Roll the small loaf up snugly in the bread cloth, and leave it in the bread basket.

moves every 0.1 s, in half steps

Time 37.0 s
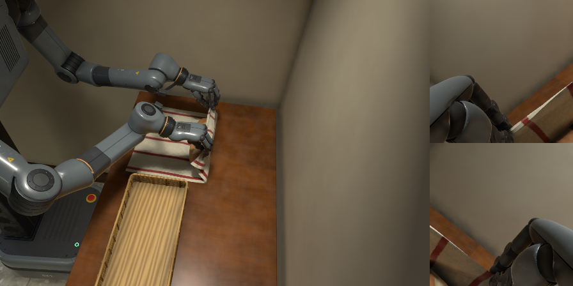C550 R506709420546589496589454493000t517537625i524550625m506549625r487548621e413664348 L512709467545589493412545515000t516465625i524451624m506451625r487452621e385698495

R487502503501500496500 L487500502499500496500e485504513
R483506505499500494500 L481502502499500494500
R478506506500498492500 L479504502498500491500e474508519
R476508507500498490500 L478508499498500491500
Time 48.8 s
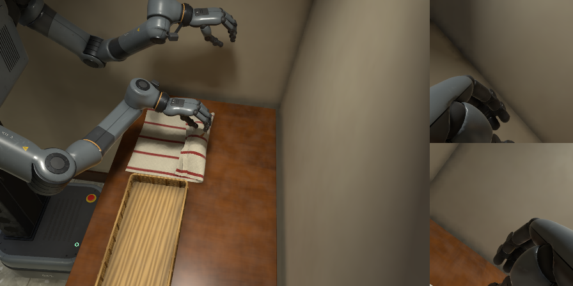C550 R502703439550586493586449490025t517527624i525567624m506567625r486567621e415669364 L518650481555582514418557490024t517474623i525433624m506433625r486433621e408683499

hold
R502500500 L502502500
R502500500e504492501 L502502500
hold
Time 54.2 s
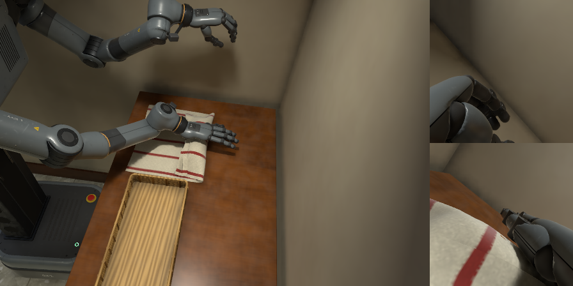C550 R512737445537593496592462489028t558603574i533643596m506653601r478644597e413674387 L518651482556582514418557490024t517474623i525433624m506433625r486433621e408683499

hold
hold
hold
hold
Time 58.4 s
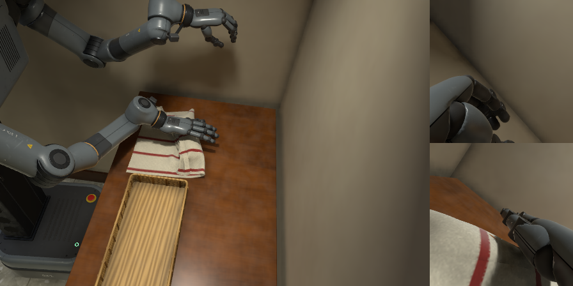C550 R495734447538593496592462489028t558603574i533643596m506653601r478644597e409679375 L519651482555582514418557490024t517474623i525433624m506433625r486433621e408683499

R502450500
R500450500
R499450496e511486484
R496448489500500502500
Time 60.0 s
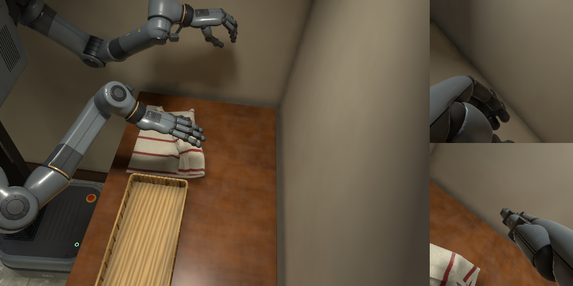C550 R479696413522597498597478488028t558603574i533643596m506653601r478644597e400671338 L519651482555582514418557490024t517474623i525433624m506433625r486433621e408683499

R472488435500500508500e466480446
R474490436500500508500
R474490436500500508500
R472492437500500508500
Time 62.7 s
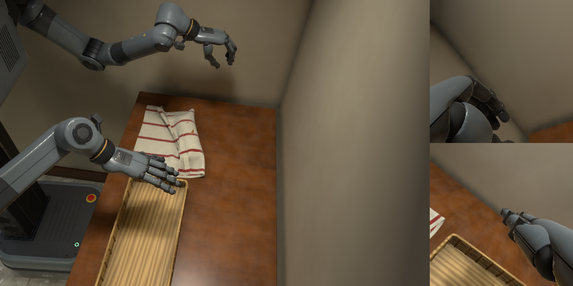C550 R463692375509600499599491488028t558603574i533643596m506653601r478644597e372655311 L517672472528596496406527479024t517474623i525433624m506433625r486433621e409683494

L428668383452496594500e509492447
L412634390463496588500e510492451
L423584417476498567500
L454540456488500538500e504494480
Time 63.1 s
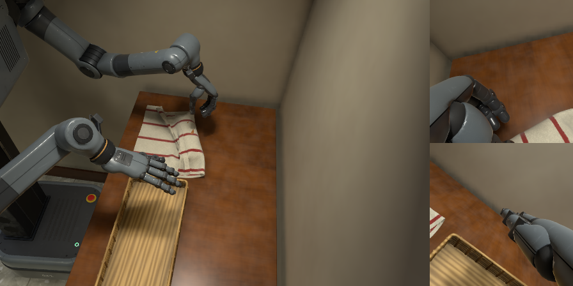C550 R463692375509600499599491488028t558603574i533643596m506653601r478644597e372655311 L499701449469590469410462478024t517474623i525433624m506433625r486433621e410682483

L482512486
hold
hold
L502498500
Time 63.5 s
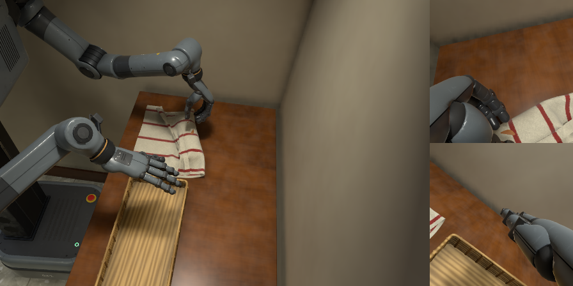C550 R463692375509600499599491488028t558603574i533643596m506653601r478644597e372655311 L496703447464587467413456479024t517474623i525433624m506433625r486433621e411682483

R498498500 L502500500498500500500t500505500i501494500m500494500r499495500
R496492499498500498500 L500502500498500502500t500510500i501489500m500489500r499489500e502500509
R494488499499500496500 L500506500495498503500t500515500i501484500m500484500r499485500
R492484498499500496500 L500506502t500517500i502483500m500483500r498483500e501500515
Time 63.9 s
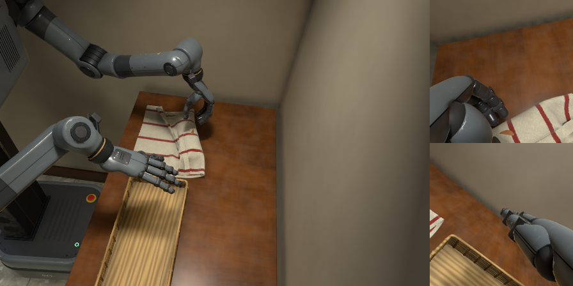C550 R462691375511599498599489488028t558603574i533643596m506653601r478644597e372654311 L497703447463586465413454479044t517483623i526423624m506423625r485423621e411681484

R491482496499500496500 L500508502496498501500t500518500i502483500m500483500r498483500
R491482496499500494500 L500510500496498501500t500518500i502483500m500483500r498483499e501500516
R491480496499500494500 L498512498495500503500i501489500r499488499
R491478496499500494500 L498512502e499500514
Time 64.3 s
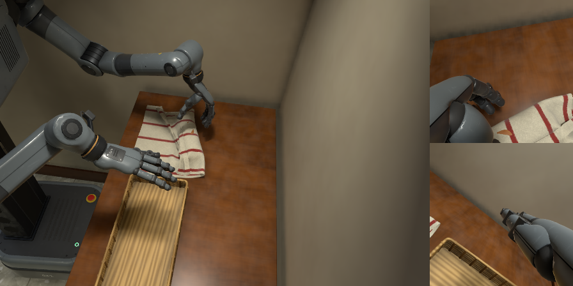C550 R461687374515599498598485488028t558603574i533643596m506653601r478644597e369652309 L496705447462585463414453480086t517504624i528402625m506402625r483402621e411681487

R490478500499500494500 L498514502498498502500t500502500r500498500
R490476500499500494500e485518503 L498514500498498502500e499502516
R493474505500498492500e483570521 L500514500
R496472509498496489500e484634558 L502512502e501498515
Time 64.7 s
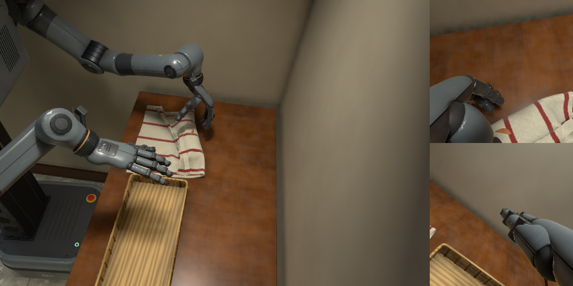C550 R459681374521598498597479489028t558603574i533643596m506653601r478644597e366657311 L496708447461584461415451480090t517507623i528401625m506400625r483400621e411682490

R495478497499500494500e479672602 L500512500500500502500
R490482488499504496500e481668635 L500514500e502498513
R488480489497504495500e489642655 L500518500
R489476496497502493500e501610666 L500520502e499502514
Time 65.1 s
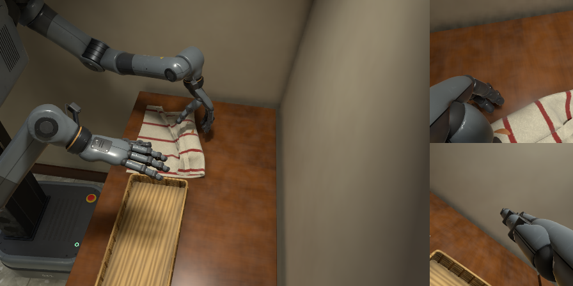C550 R457677373526597497596474488028t558603574i533643596m506653601r478644597e362691337 L496712447461583461415451480090t517506624i528401625m506400625r483400621e411681492

R491478496497500493500e506578671 L498520502
R491478496497500493500e511552676 L498522502500500502500e498502512
R492478498497500493500e515526675 L498524500
R492482500497500495500e517506648 L500524500
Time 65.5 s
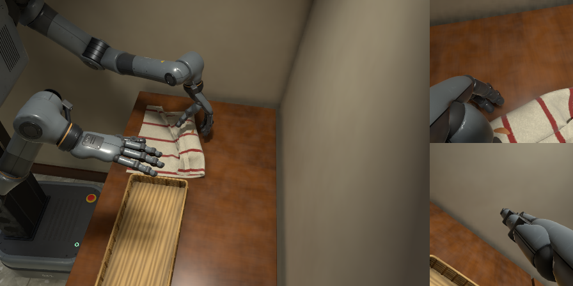C550 R455672371531595497594469488028t558603574i533643596m506653601r478644597e363703374 L496717447460583461416450480090t517506624i528401625m506400625r483400621e411682494

R494486501e513494605 L500526502
Re508492559 L500520500
hold
hold
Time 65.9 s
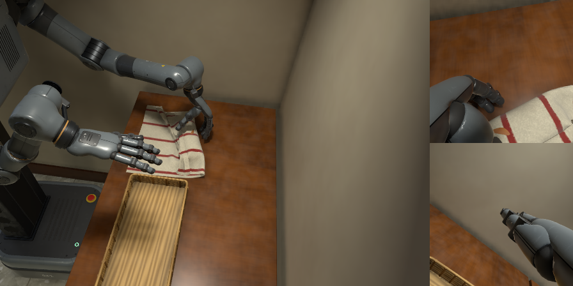C550 R455670371531595496594468489028t558603574i533643596m506653601r478644597e365702389 L496721447460583461416450480090t517506624i528401625m506400625r483400621e410682494

hold
hold
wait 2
L500498500
hold
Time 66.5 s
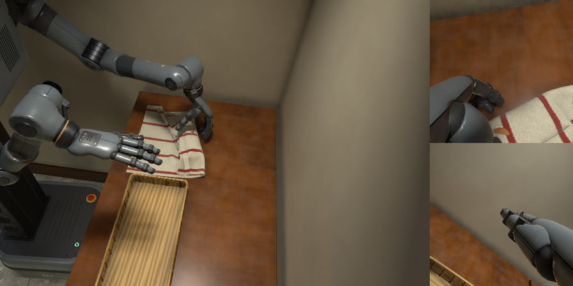C550 R455670371531595496594468489028t558603574i533643596m506653601r478644597e365702388 L496720447460583461416450480090t517506624i528401625m506400625r483400621e410682494

L500498500
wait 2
L498506500
L498514500
L500518500
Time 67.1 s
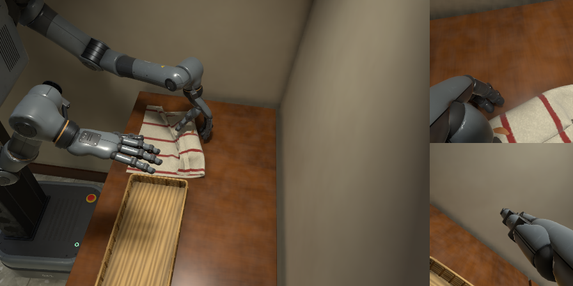C550 R455670371531595496594468489028t558603574i533643596m506653601r478644597e365702388 L496722447460583461416450480090t517506624i528401625m506400625r483400621e410682494

L500514498500498500500
L500508498
hold
hold
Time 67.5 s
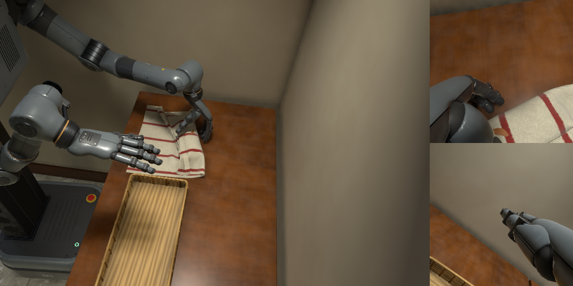C550 R455670372531595496594468489028t558603574i533643596m506653601r478644597e365702388 L496724447460583461416450479090t517506624i528401625m506400625r483400621e409683493

hold
L500500502t500494500i499506500m500505500r501506500
L500502502t500488500i499512500m500511500r501512500
L498504500t500488500i499512500m500511500r501512500
L498504500500502500500t500489500i499512500m500512500r501512500
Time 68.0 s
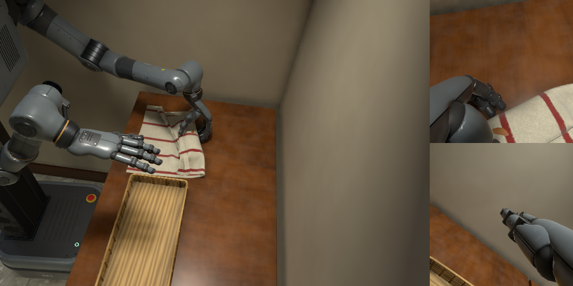C550 R455670372531595496594468489028t558603574i533643596m506653601r478644597e365702388 L496724447460583461416450479067t517495624i527413625m506411625r484412621e409683493

L498504500t500489500i499512500m500512500r501512500
Lt500489500i499511500m500512500r501512500
L498504500t500501500i500505500m500505500r500505500
L498506502i500504500m500506500r500505500
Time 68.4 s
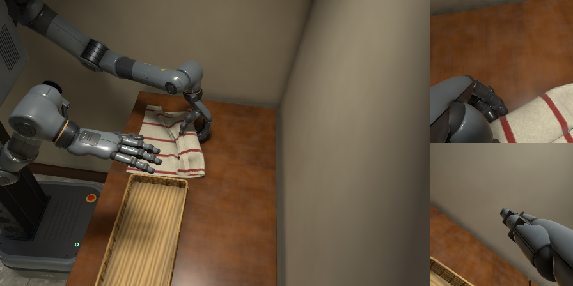C550 R455670372531595496594468489028t558603574i533643596m506653601r478644597e365702388 L496724447460583461416450480057t517494624i526422625m506420625r485421621e409683493

L498508502t500498500i500501500m500501499r501506500
L498510500t500492500i500503500m500502499
Lt500489500i500504499m500502499
L496506499t499490500i500503500m500501500
Lm500501500r500502499
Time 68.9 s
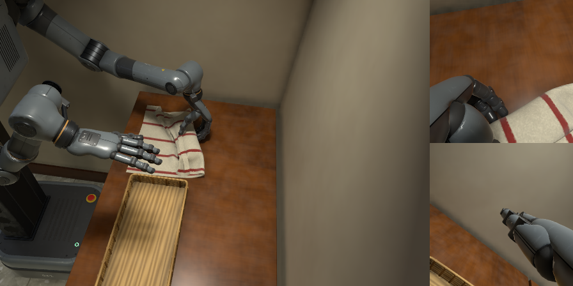C550 R455670372531595496594468489028t558603574i533643596m506653601r478644597e365702388 L496725447460583461416450480056t518496624i526424625m506422624r485423621e409683493

hold
Lt499490500
Lm500502500r500501500
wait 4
L496502501500500498500t499491500i500502500m500501500r500499500
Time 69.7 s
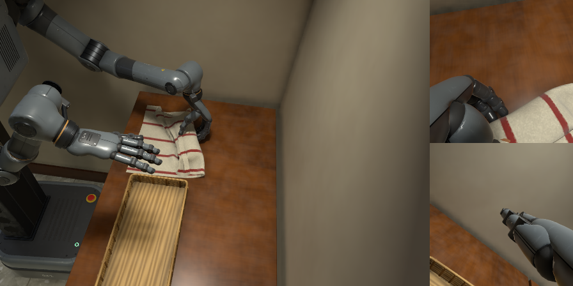C550 R455670371531595496594468489028t558603574i533643596m506653601r478644597e365702388 L496725447460583461416450480056t518495624i526424625m506422625r485423621e409683493

L494496501501498496500t499497500i501494500m500494500r499493501
L492494498501496494500t499505500i501485500m500486500r499485500
L492494498503496495500t499509500i502482500m500484500r498483500
L492494498501498494500t499509500
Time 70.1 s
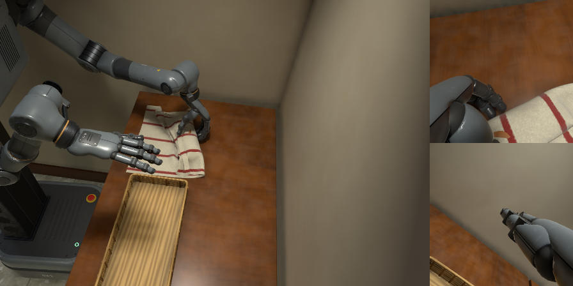C550 R455670372531595496594468489028t558603574i533643596m506653601r478644597e365702388 L495724447463584461415453478067t517496624i527413625m506412625r484413622e407685494

L492494498501498494500
L492498498501498494500t500501500
L493500496501498494500
L490504498501496494500
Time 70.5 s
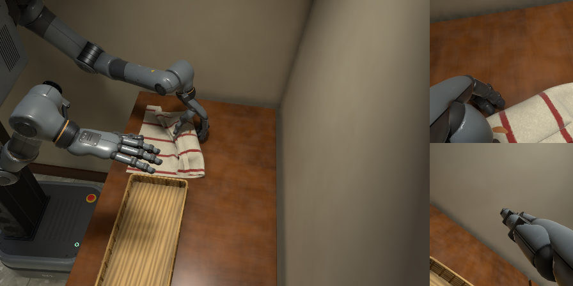C550 R455670372531595496594468489028t558603574i533643596m506653601r478644597e365702388 L493723446468587461413457476082t516503624i528404625m506404625r483404621e404687495

L488506498501496494500
L490510498503498495500
L490512498503498495500
L494506499501498496500
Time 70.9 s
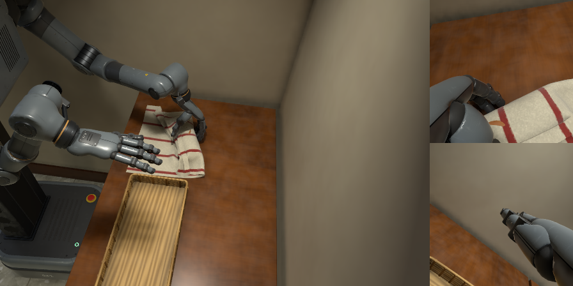C550 R455670372531595496594468489028t558603574i533643596m506653601r478644597e365702388 L491725446473588462412462473082t516503624i528404625m506404625r483404621e400690496

L496502499
hold
hold
hold
L502502500t500497500i500501500m500503500r500502500
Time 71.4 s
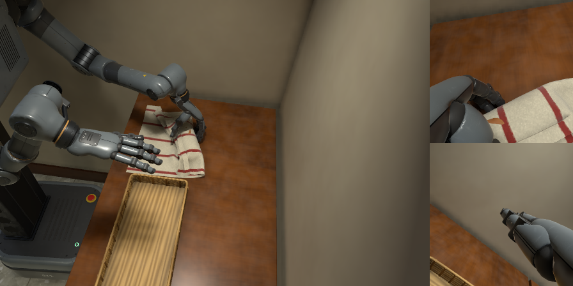C550 R455670372531595496594468489028t558603574i533643596m506653601r478644597e365702388 L491725446474589462412462473082t516502624i528404625m506404625r483404621e400690496

L504502501t500492500i499507500m500508500r501508500
L506502501t500488500i499510500m500512500r501511500
L506502501t500488500i499510500m500512500r501511500
L504502501t500489500i499510500m500512500r501511500
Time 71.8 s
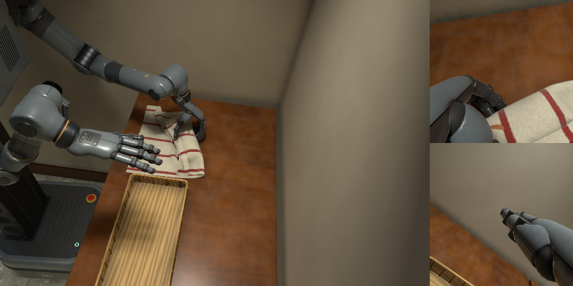C550 R455670372531595496594468489028t558603574i533643596m506653601r478644597e365702388 L492726446474589462412462473066t516496623i527413625m506413625r484414621e401690496

L504504501t501500500i499510500m500512500r501511500
Lt500499500i499510499m500499499r501506500
Lt500496500i500499499m500500499r500500499
Lt500488501i500500499m500501499r500501499
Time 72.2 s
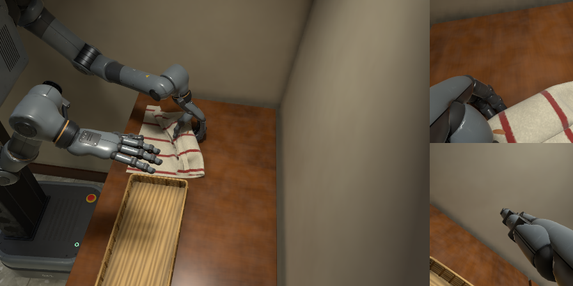C550 R455670372531595496594468489028t558603574i533643596m506653601r478644597e365702388 L492726446473589462412462473067t517500623i527417625m506416624r484418621e401689496

Lt500485501i500502500m500504500
Lr500501500
hold
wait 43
L506502501500502500500
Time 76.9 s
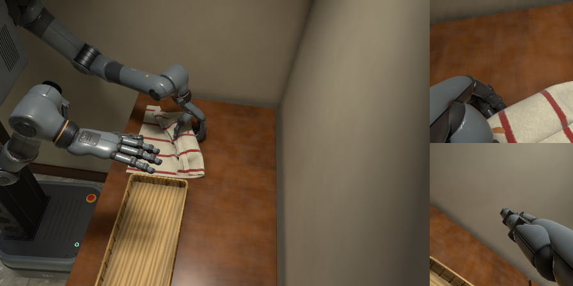C550 R455670372531595496594468489028t558603574i533643596m506653601r478644597e365702388 L492726446473588462412462473066t517498623i527417625m506416625r484417621e401689496

L510502500500506500500
L515500499500510498500
L517500497500510498500
L517498497500512500500
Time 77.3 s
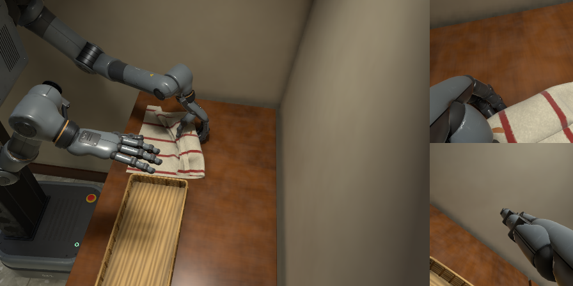C550 R455670372531595496594468489028t558603574i533643596m506653601r478644597e365702388 L495726446471589463410462478066t517498624i527417625m506416625r484417621e403688496

L519498498500512500500
L521498498500512500500
L521498498500514500500
L521498498500516498500
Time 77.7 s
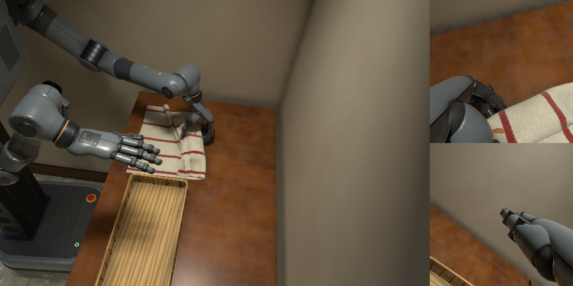C550 R455670372531595496594468489028t558603574i533643596m506653601r478644597e365702388 L499726445467588467408461489064t517497624i527417625m506416625r484417621e408684494

L523498497500516498500
L524498495500514498500
L522500494500514498500
L521500496500514498500
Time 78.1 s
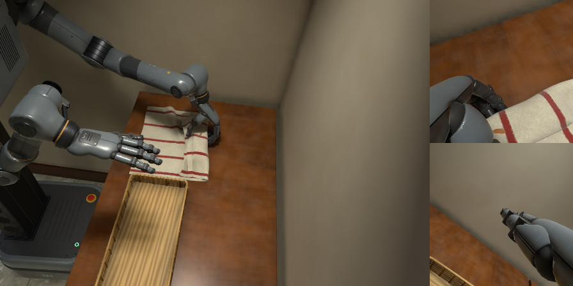C550 R455670372531595496594468489028t558603574i533643596m506653601r478644597e365702388 L504725444464589471407462499064t517497624i527417625m506416625r484417621e413679492

L521500496500514498500
L521500496498514498500
L519500496499512496500
L517500497501510496500
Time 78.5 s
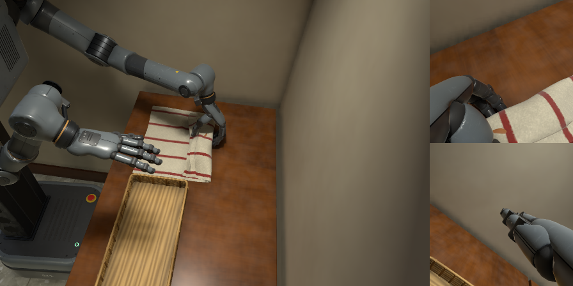C550 R455670372531595496594468489028t558603574i533643596m506653601r478644597e365702388 L508725444463589474407464508063t517497624i527417625m506416625r484417621e418674490

L515500497501510496500
L515500497498510498500
L513502498498508498500
L508500500
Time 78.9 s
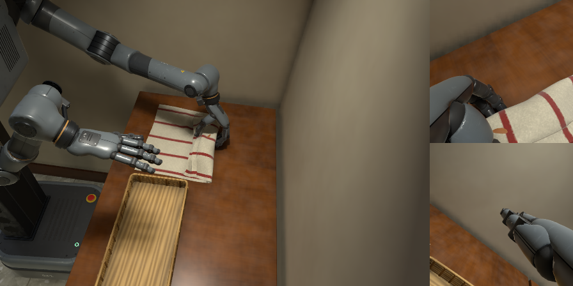C550 R455670371531595496594468489028t558603574i533643596m506653601r478644597e365702388 L511725443462590476408465515063t517496624i527417625m506417625r484417621e420670487

hold
hold
L500502500
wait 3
L500500500499500494500
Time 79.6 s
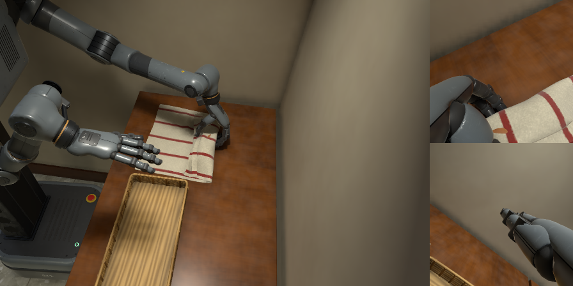C550 R455670371531595496594468489028t558603574i533643596m506653601r478644597e365702388 L511725443462590476407465515063t517496624i527417625m506417625r484417621e421670487

L498498500498500489500
L494496501498500487500
L492494500497500485500
L492494500497500483500
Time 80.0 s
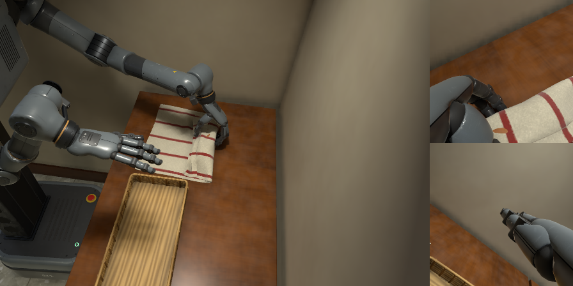C550 R455670371531595496594468489028t558603574i533643596m506653601r478644597e365702388 L510724443472593475404475515063t517496624i527417625m506416625r484417621e416676491

L491494502498500481500
L491494502496500481500
L492494500496502481500
L492494500496502479500m500504499
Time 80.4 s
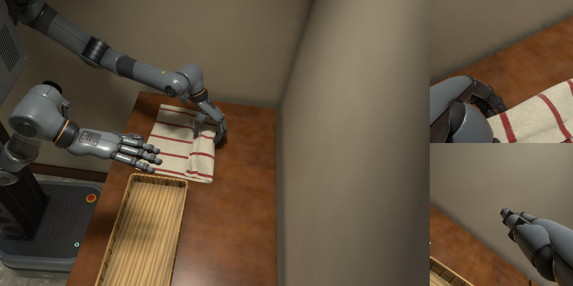C550 R455670372531595496594468489028t558603574i533643596m506653601r478644597e365702388 L509722444486595473402490516055t517490624i527419625m506418625r484418621e410682496

L490498500496500479500t500492499i500503499m500505499r500501500
R500500500 L489498502496500479500t500493499i500503499m500505499e465526523
L489498502496500479500t500493499i500504500m500505500r500501500
L489500502496500479500t500493500i500504501m500506500r500501500
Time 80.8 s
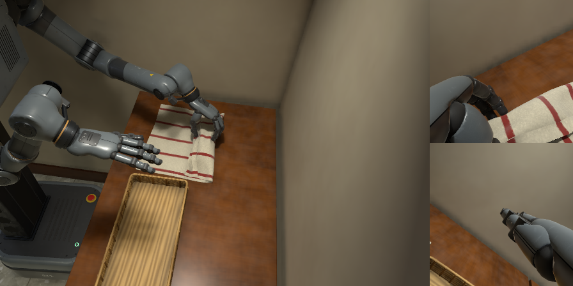C550 R455670372531595496594469489028t558603574i533643596m506653601r478644597e365702388 L507721444501595470401506516047t517485623i526423624m506421624r484419621e402688501

L489500502496500479500t500494500i500504501m500506500
L490500500496500481500t500493499i500504499m500507499r500501500
L492502500496500481500t500495499i500503499m500506499
L494502501497500483500t500495499i500503499m500506499r500501500
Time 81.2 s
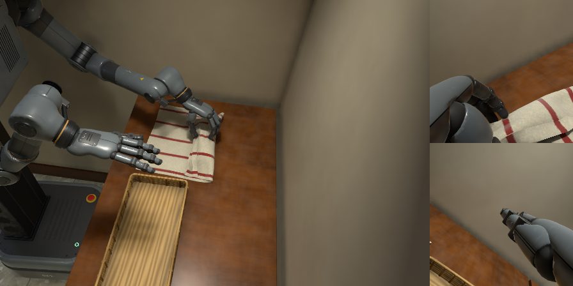C550 R455670372531595496594468489028t558603574i533643596m506653601r478644597e365702388 L505721444516593468404521516038t518481623i526428624m506424624r484420621e395692503

L494502501497500485500t500497500i500501500
L494504501498500487500t500497500i500502500m500504500
L496504501498500489500m500504500r500501500
L498504500t499499500
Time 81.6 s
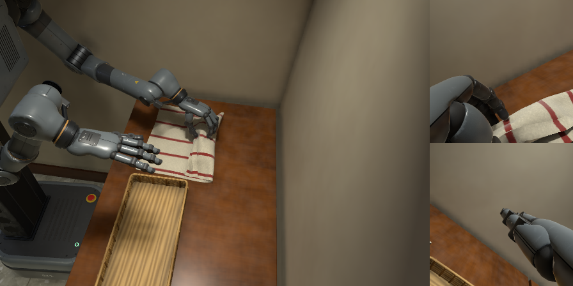C550 R455670372531595496594468489028t558603574i533643596m506653601r478644597e365702388 L504720444524591466406530515033t518478623i526430624m506428625r485421621e390695503

hold
L500504500t499501501i500500501
L500504500500500500500
hold
Lm500503500
Li500501500
hold
L500502500m500503500
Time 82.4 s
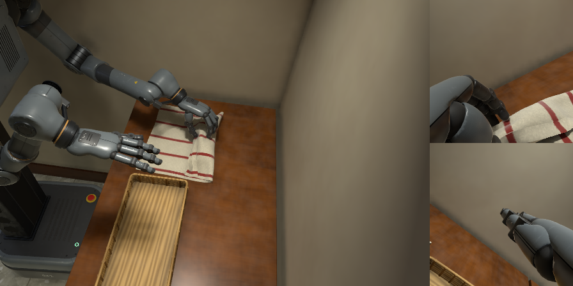C550 R455670372531595496594468489028t558603574i533643596m506653601r478644597e365702388 L504720444524591466406531515034t517479624i526430625m506429625r485421621e390695503

L500490500502498500500
L500476500502496500500
L500462500504492501500t500499500i500501500m500503499
L498456500508490502500t500500499i500497500m500496500r501506500
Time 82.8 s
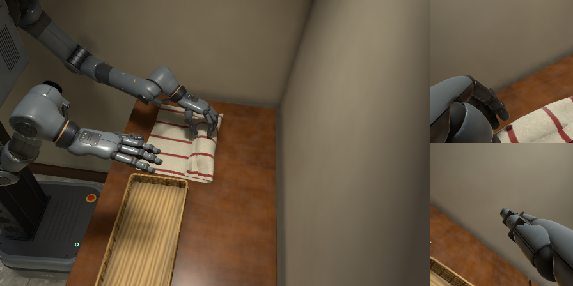C550 R455670372531595496594468489028t558603574i533643596m506653601r478644597e365702388 L504716444525592469406530513032t517479624i526431625m506432625r485421621e390695502

L495456503513486505500t500502500i501494500m500493500r500504500
L500512500498502500500t500503500
Li500497500
L502518502
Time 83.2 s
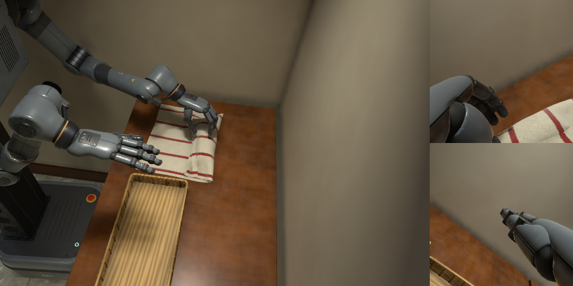C550 R455670371531595496594468489028t558603574i533643596m506653601r478644597e365702388 L504715444525592470405530512040t517481624i526425625m506425625r485425621e390695501

hold
hold
hold
L490502510504500503500
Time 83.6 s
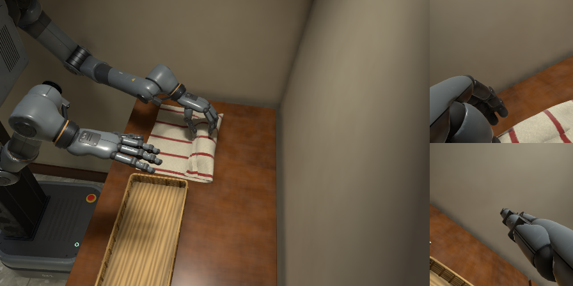C550 R455670371531595496594468489028t558603574i533643596m506653601r478644597e365702388 L504715444525592470405530512040t517482624i526425625m506425625r485425621e390695502

L469502530509498508500e476510505
L444502554518496514500e457518501
L422500574523496517500e442522502
L403496592528496522500e434522505
